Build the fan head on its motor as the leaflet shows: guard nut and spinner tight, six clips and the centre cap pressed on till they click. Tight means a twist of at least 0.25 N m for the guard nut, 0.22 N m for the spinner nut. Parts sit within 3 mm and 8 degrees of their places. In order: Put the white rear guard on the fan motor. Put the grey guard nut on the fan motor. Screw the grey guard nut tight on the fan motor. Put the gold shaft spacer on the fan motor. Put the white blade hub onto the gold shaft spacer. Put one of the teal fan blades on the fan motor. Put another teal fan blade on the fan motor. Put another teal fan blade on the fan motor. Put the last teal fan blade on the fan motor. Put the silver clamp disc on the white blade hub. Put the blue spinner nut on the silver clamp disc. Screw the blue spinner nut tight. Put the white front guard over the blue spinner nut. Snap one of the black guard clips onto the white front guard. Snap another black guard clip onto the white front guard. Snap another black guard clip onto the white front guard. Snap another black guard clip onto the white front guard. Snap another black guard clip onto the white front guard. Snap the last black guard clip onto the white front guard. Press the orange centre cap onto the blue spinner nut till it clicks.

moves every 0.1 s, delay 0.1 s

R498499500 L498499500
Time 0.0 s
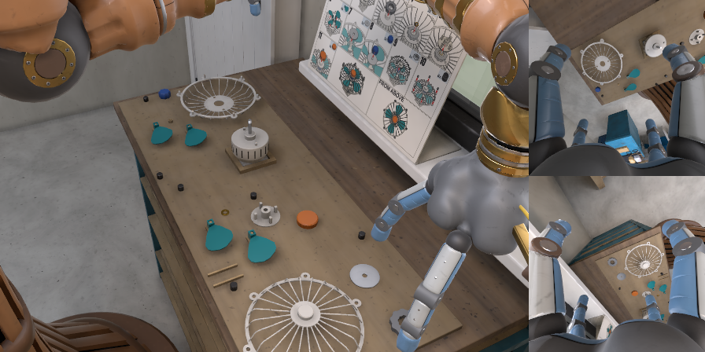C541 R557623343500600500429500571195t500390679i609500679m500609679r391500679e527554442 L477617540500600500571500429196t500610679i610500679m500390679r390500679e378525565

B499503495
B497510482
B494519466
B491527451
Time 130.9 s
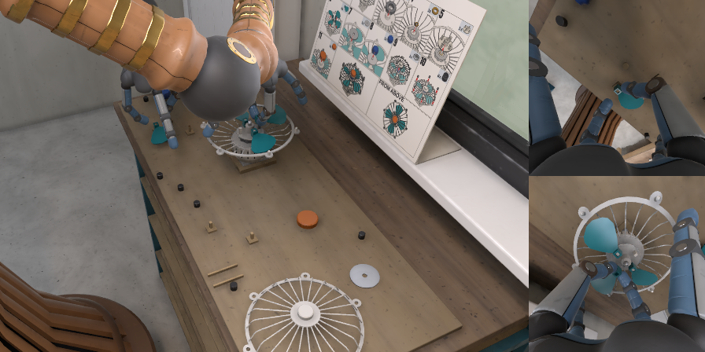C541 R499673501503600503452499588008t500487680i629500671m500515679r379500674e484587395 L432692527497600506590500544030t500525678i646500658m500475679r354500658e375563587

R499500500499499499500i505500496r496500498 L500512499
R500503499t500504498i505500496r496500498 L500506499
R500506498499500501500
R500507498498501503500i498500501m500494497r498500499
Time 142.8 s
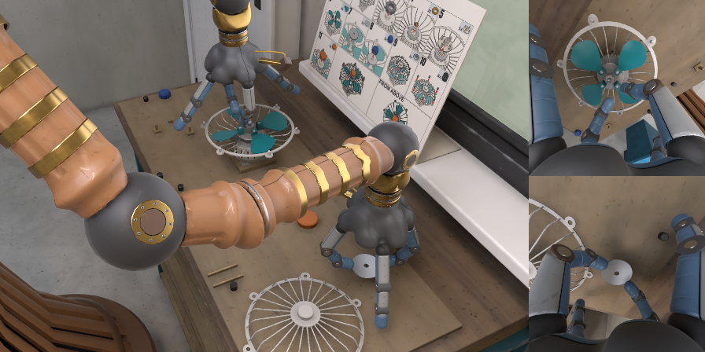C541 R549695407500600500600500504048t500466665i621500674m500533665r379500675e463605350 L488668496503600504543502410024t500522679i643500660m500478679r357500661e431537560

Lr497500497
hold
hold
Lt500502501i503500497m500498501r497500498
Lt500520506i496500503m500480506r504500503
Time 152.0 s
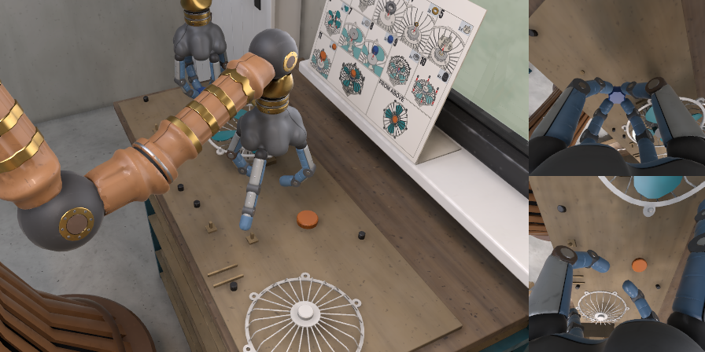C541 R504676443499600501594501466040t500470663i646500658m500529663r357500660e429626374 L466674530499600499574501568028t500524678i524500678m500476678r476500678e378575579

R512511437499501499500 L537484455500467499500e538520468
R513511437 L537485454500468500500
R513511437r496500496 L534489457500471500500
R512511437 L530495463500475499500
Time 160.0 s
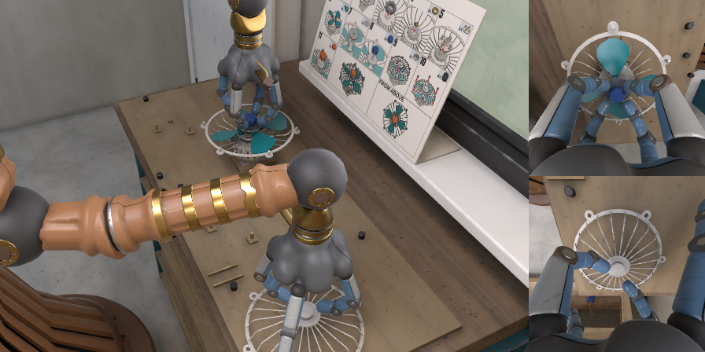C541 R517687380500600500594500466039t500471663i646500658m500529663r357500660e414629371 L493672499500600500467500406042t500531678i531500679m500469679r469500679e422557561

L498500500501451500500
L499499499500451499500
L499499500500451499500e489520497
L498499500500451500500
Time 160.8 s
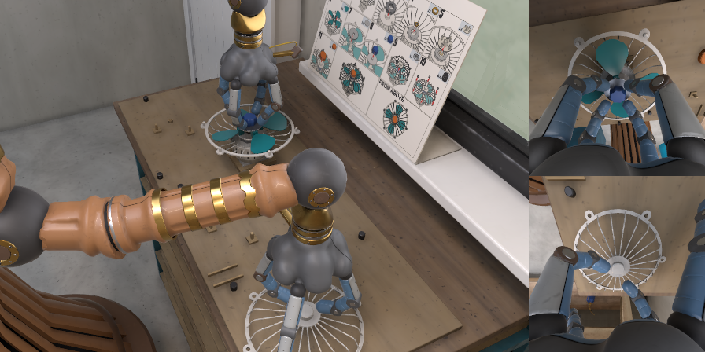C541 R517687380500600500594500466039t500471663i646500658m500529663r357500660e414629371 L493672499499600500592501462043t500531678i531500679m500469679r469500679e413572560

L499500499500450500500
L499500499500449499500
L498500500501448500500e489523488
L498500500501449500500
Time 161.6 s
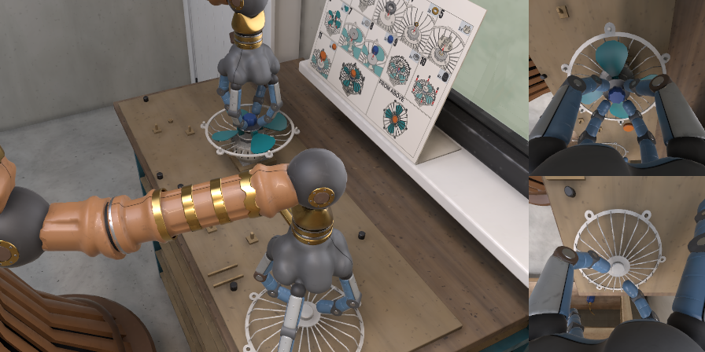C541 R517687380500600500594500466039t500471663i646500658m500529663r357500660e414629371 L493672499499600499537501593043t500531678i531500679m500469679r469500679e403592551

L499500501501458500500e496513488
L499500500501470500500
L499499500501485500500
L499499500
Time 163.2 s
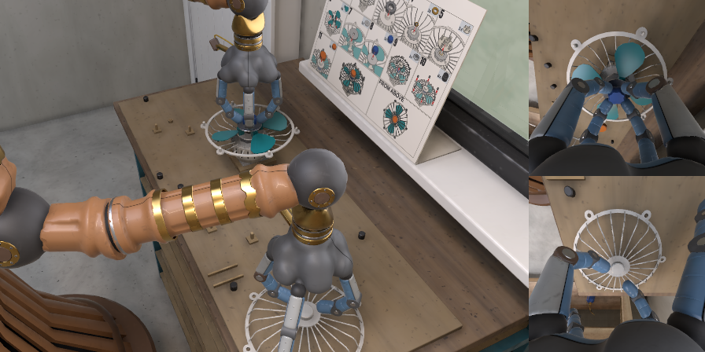C541 R517687380500600500594500466039t500471663i646500658m500529663r357500660e414629371 L493673499500600500508500600029t500524677i524500678m500476678r476500678e401597548

L499498501500551500500
L499498501499552500500
L499498501499552500500
L499497501500551500500m500512494
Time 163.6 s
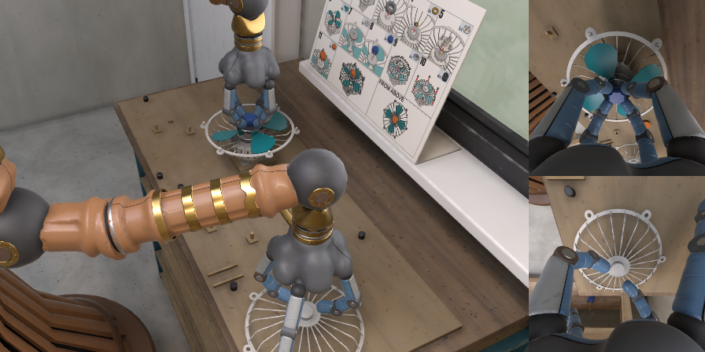C541 R517687380500600500594500466039t500471663i646500658m500529663r357500660e414629371 L493673499499600500576500565029t500524677i524500678m500476678r476500678e406587554

L499497501500551500500
L499498501499552500500
L499498501499551500500
L499497501500550500500e510481504
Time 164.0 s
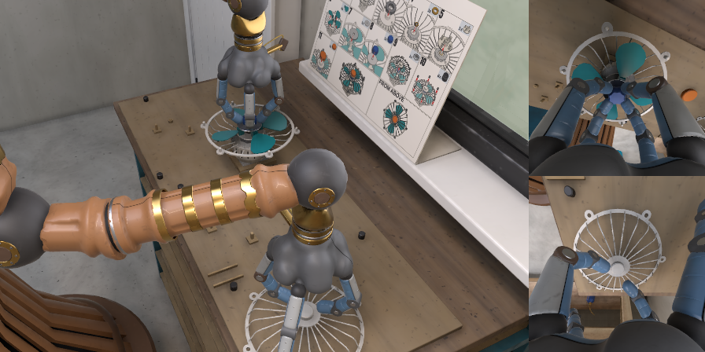C541 R517687380500600500594500466039t500471663i646500658m500529663r357500660e414629371 L493673499499600500600501492029t500524677i524500677m500476678r476500678e412577559

L499497501500549500500
L499498501499549500500
L499498501499549500500
L499498501500549500500
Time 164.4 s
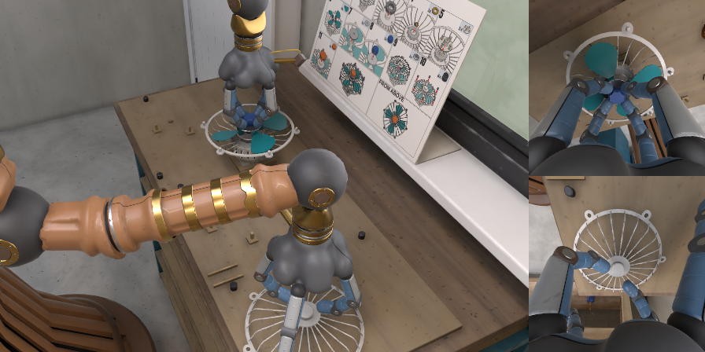C541 R517687380500600500594500466039t500471663i646500658m500529663r357500660e414629371 L493673499499600500567500426029t500524677i524500677m500476678r476501678e416568560

L499498501500550500500
L499497501500550500500e509486500
L499497501500549500500m501511495r512498494
L499497501499549500500
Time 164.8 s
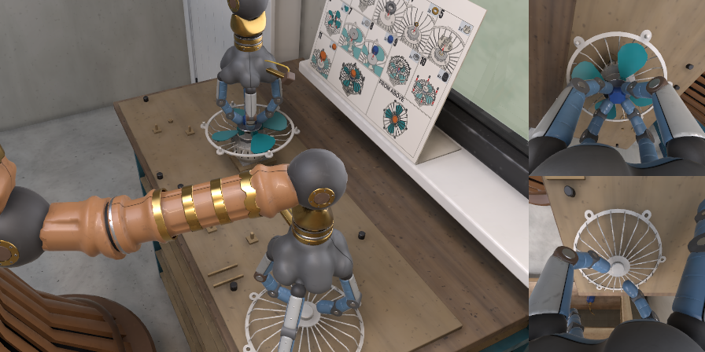C541 R517687380500600500594500466039t500471663i646500658m500529663r357500660e414629371 L493673499500600501497501400029t500525677i524500678m500476678r476501678e420561561

L499497501499549500500
L499497501500549500500
L499497500500549500500
L499497500500549500500e507488498
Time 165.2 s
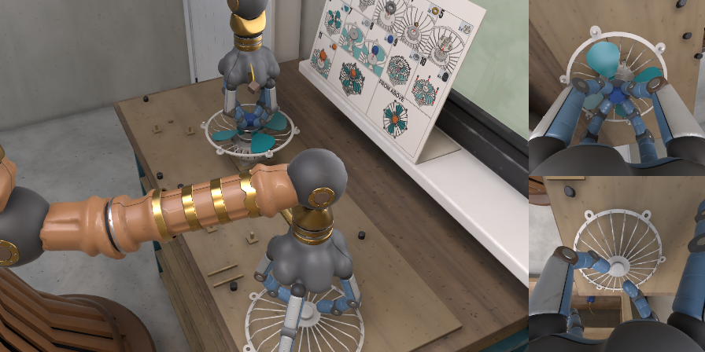C541 R517687380500600500594500466039t500471663i646500658m500529663r357500660e414629371 L493673499500600500430500429029t500524677i524501678m500476678r476500678e424554561

L499497501500548500500
L499497501500547500500e510483496
L499497501500547500500
L499497500500546500500
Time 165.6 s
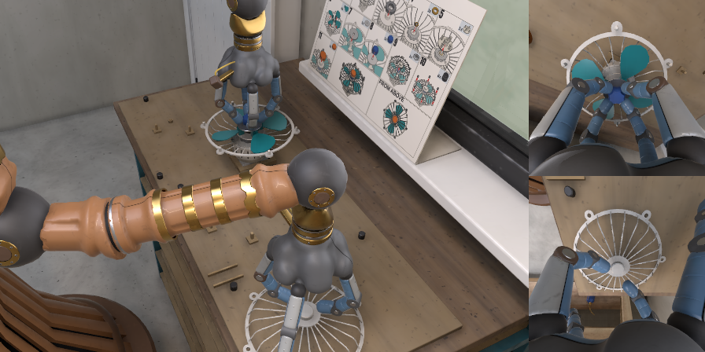C541 R517687380500600500594500466039t500471663i646500658m500529663r357500660e414629371 L493673499500600500400500494029t500524677i524500678m501476678r476500678e428547560

L499497500500539500500
L498498500500531500500
L499498500500518500500
L499497500500507500500
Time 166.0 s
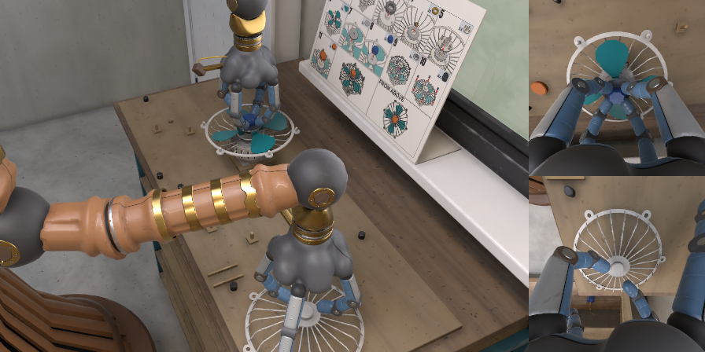C541 R517687380500600500594500466039t500471663i646500658m500529663r357500660e414629371 L493673499500600500412500547029t500524677i524500678m501476678r476500678e430543558

L499497500500501500500
hold
hold
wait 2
L499496500
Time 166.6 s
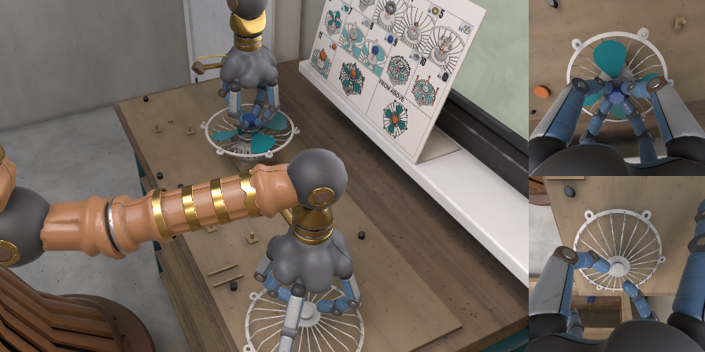C541 R517687380500600500594500466039t500471663i646500658m500529663r357500660e414629371 L493673499500600500413500549029t500524677i524501678m501476678r476500678e431543558

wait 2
L498496500t500496498i493500497m500507497r507500497
L498495500t500499500i499500500m500501500r501500500
Lt500501500i501500500m500499500r499500500
Lt500502500i501500500m500499500r499500500
Lt500502499i502500499m500498499r498500499
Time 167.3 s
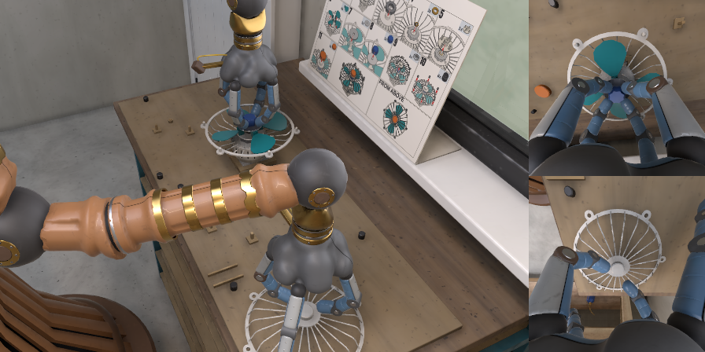C541 R517687380500600500594500466039t500471663i646500658m500529663r357500660e414629371 L493672499500600500413500549031t500525678i526501679m501475679r475500679e431542558

L499500500500498500500t500503499i502500499m500498499r498500499
L499500501500487500500t500501500
L499499500500473500500t500502501i503500501m500496501r497500501e495511502
L498499500500462500500t500502502r496500501e487525505
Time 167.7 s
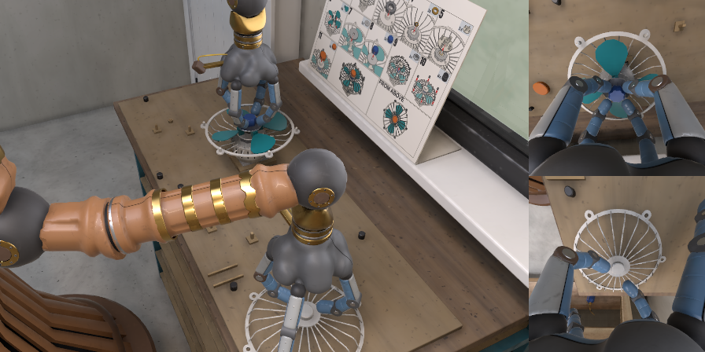C541 R517687380500600500594500466039t500471663i646500658m500529663r357500660e414629371 L493672499500600500409500541036t500528677i528501677m501473678r473500677e430542559

L498500500500456500500i503500501m499497501
L498500501500453500500t500502501e491519502
L499499500500453500500
L499499500500453500500
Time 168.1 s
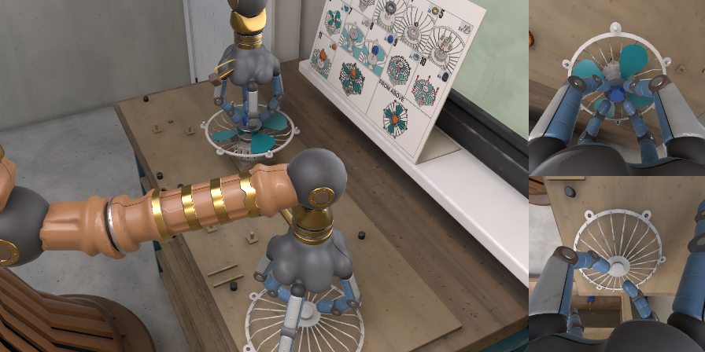C541 R517687380500600500594500466039t500471663i646500658m500529663r357500660e414629371 L493672499500600500402500478041t500530679i530501679m500470679r470500678e426551561

L499499500501453499500e493515500
L498499500501452499500
L498500500500451500500
L499499500500451500500
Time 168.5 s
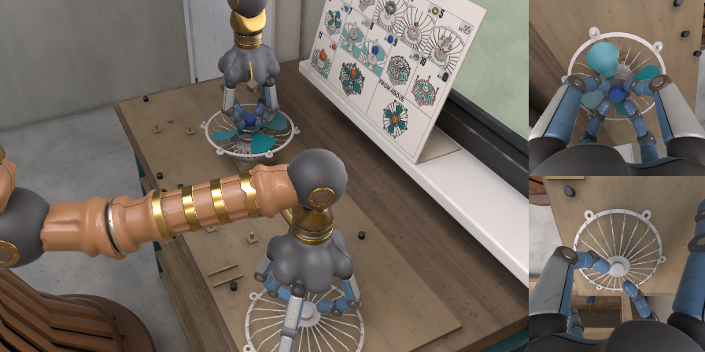C541 R517687380500600500594500466039t500471663i646500658m500529663r357500660e414629371 L493672499500600500442500419042t500531679i531501679m500469679r469500679e422557562

L499500500500451500500e491518498
L499499500500451499500
L498500500500451500500
L498500500500451500500
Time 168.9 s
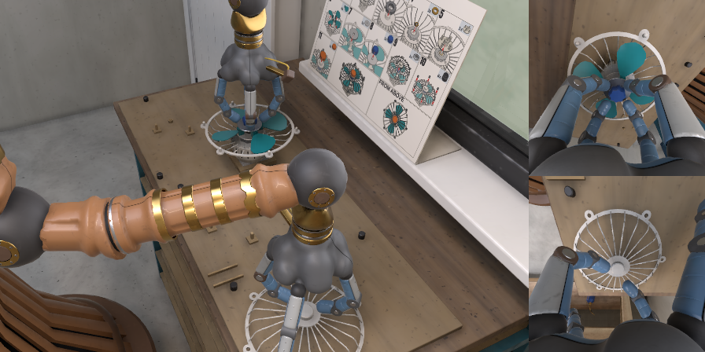C541 R517687380500600500594500466039t500471663i646500658m500529663r357500660e414629371 L493672499500600500514500401042t500531679i531501679m500469679r469500679e418564561

L499499500501450500500e490520495
L498499500501450500500
L498500500501451500500
L499500500501451499500
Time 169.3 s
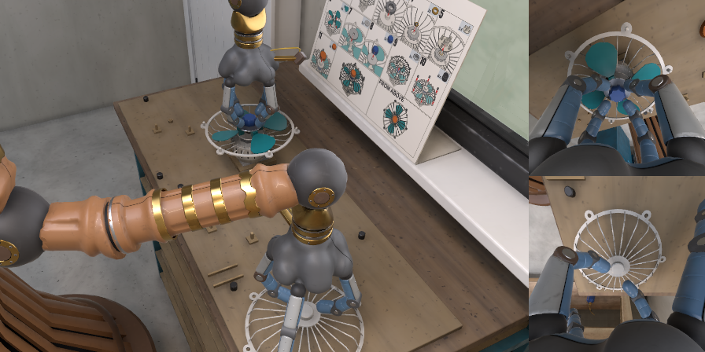C541 R517687380500600500594500466039t500471663i646500658m500529663r357500660e414629371 L493672499499600500579501439042t500531679i531501679m500469679r469500679e413572560

L499499499500450499500e490522491
L499499499500450500500
L499500500500449500500
L499500501501448500500
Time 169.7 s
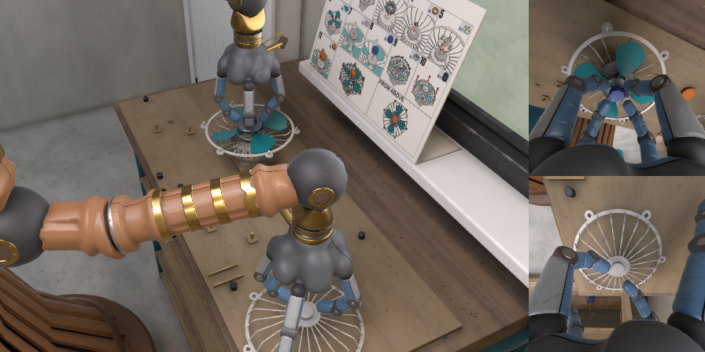C541 R517687380500600500594500466039t500471663i646500658m500529663r357500660e414629371 L493672499499600499599501510042t500531679i531501679m500469679r469500679e408581557

L499500500501448500500e490524485
L499499499501449500500
L498499499501449500500
L499499500501448500500
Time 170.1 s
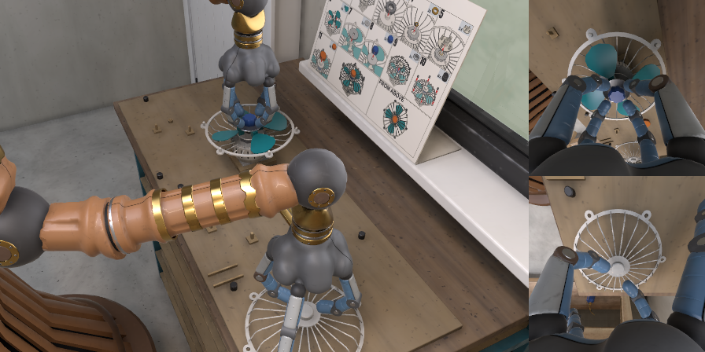C541 R517687380500600500594500466039t500471663i646500658m500529663r357500660e414629371 L493672499499600499562501579042t500531679i531501679m500469679r469500679e403592552

L499500500500447500500
L499500500500455500500e495513487
L499500500501467500500
L499500500501482500500
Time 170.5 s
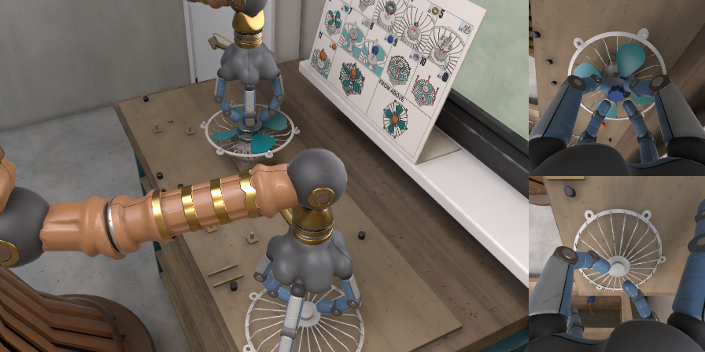C541 R517687380500600500594500466039t500471663i646500658m500529663r357500660e414629371 L493672499500600499497501600042t500531679i531501679m500469679r469500679e399600545

L499500500500494499500
hold
hold
hold
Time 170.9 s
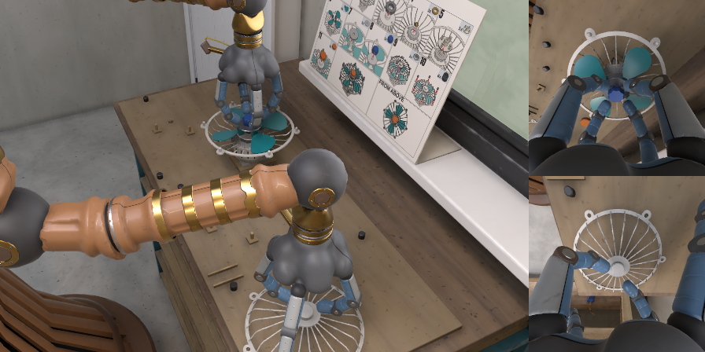C541 R517687380500600500594500466039t500471663i646500658m500529663r357500660e414629371 L493672499500600499474501596042t500531679i531501679m500469679r469500679e398601543

hold
hold
L498501500
hold
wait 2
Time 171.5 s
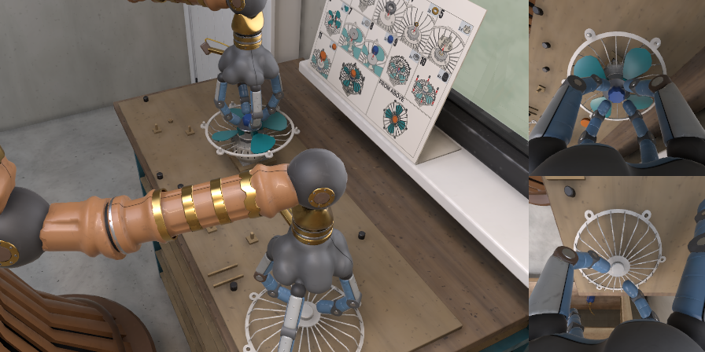C541 R517687380500600500594500466039t500471663i646500658m500529663r357500660e414629371 L493672499500600499474501597042t500531679i531501679m500469679r469500679e398601543

L499500500t500496500i496499500m500505500r504500500
Lt500490500i490499500m500510500r509500500
L499500500t500488500i488500500m500511500r511500500
L498500500500502500500t500497499i496500499m500505498r504500499
L498500500500513500500t500496496i493500495m500508494r506500496
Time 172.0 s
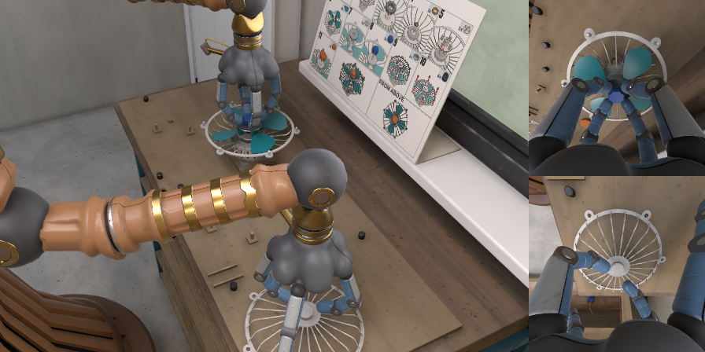C541 R517687380500600500594500466039t500471663i646500658m500529663r357500660e414629371 L493672499500600499474501597030t500524680i525500680m500475680r475500679e398601543

L499501500500527500500t500492494i488500492m501514491r512500492
L499499501500540500500t500492495i489501493m502513493r512499493
L499498501500548500500t500492496i488501494m502513494r512499494
L499498501500551500500
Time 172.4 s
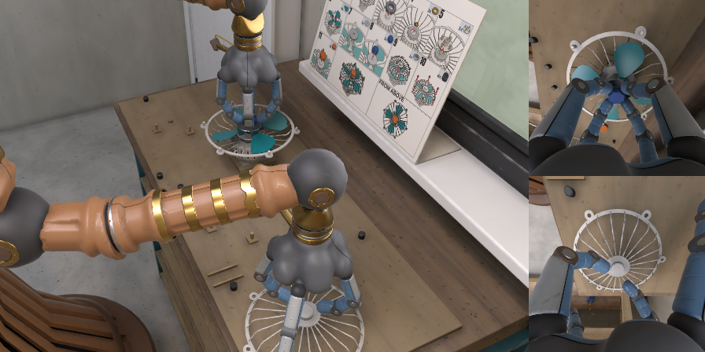C541 R517687380500600500594500466039t500471663i646500658m500529663r357500660e414629371 L493673499500600500512500599029t500524678i524500678m499476678r476500678e400597547

L499497501500551500500
L499498501500551500500
L499498500500552500500
L499498500499552500500
